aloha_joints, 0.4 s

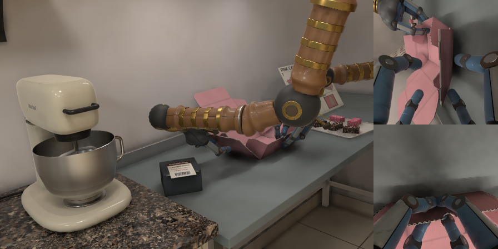R joints -87 -35 38 117 7 -64 10, 469 -90 898, 41 20 -89, 59 68 43, 2, tips 0 -9 177, 10 0 179, 0 12 177, -12 1 177. L joints 11 11 6 77 61 -107 -56, 585 138 971, -5 -90 -44, -69 35 -64, 96, tips 0 63 179, 50 0 179, 0 -53 179, -50 0 179. Torso joints 605. Base. Camera -216 995 1351, 73 -63 -27, -67 -74 -8
[0.199, 0.190, 0.104, 1.350, 1.061, -1.869, -0.978, 0.49, 0.000, 0.063, 0.179, 0.050, 0.000, 0.179, 0.000, -0.053, 0.179, -0.050, 0.000, 0.179, -1.517, -0.609, 0.665, 2.049, 0.120, -1.125, 0.176, 0.01, 0.000, -0.009, 0.177, 0.010, 0.000, 0.179, 0.000, 0.012, 0.177, -0.012, 0.001, 0.177, 0.605, 0.000, 0.000, 0.000]

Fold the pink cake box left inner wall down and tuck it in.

[0.190, 0.173, 0.106, 1.350, 1.072, -1.824, -0.976, 0.35, 0.000, 0.045, 0.179, 0.043, 0.000, 0.178, 0.000, -0.043, 0.179, -0.043, 0.000, 0.179, -1.533, -0.623, 0.718, 2.031, 0.174, -1.099, 0.114, 0.00, 0.002, 0.016, 0.158, -0.020, -0.002, 0.158, 0.012, -0.009, 0.163, 0.010, -0.007, 0.162, 0.605, 0.000, 0.000, 0.000]
